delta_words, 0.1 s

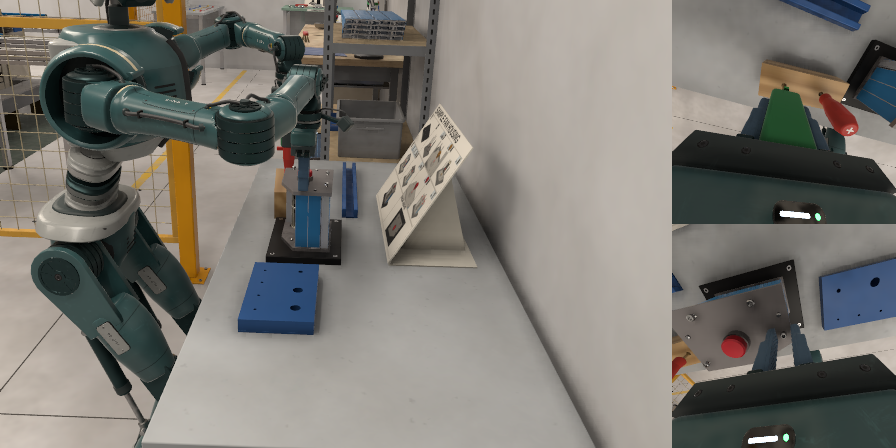R -52 421 1221, 0 100 0, -1 0 -100, 20. L -105 404 1568, 1 100 1, 6 1 -100, 42. Base. Camera 1390, 1 39 92, 100 -4 0

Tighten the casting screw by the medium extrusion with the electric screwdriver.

R left 1 up 14 near 4 L right 1 up 46 near 2 tipaway 0 close 10 B500500500
